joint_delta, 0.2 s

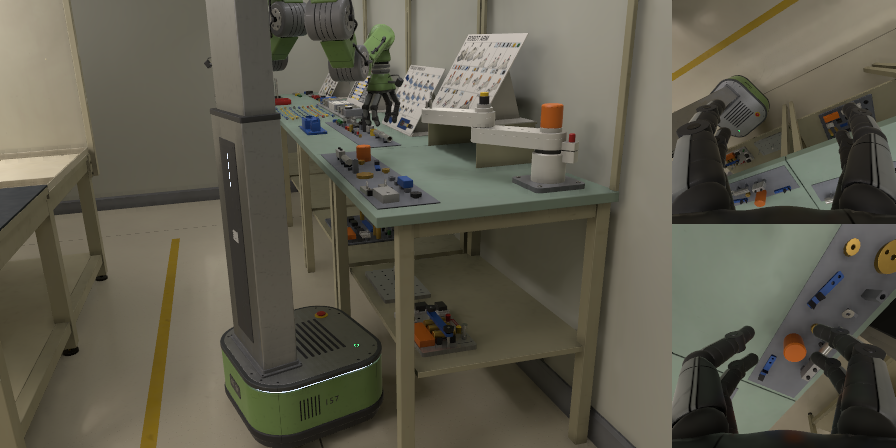R joints -42 -14 51 70 128 137 -26, 371 61 923, 0 -1 -100, -96 -28 0, 65, tips 18 -40 147, 18 41 146, -18 41 147, -18 -40 146. L joints 100 -27 66 77 110 159 -123, 22 539 992, 0 0 -100, 68 73 0, 126, tips 18 74 147, 18 -74 147, -18 -74 147, -18 74 147. Torso joints 810. Base. Camera -659 -1601 1196, 43 85 -30, 88 -46 -4

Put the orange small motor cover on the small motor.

R441546413500560419618501t500500499i500500500m500500500r500500500 L500499501500500501499500 B500500500
